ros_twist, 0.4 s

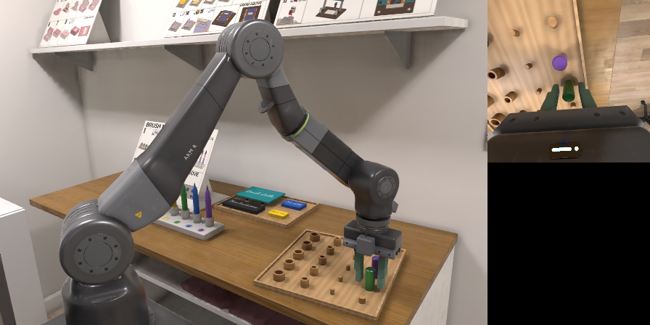R 501 -327 34, 0 0 -100, 1 -100 0, 38. Base. Camera -267 -615 529, 74 61 -27, 63 -78 -4

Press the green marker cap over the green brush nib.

twist: {linear: {x: 0.000, y: -0.001, z: 0.000}, angular: {x: 0.00, y: 0.00, z: 0.00}}
gripper: {position: 0.000}
cmd_vel: {linear: {x: 0.000, y: 0.000}, angular: {z: 0.000}}
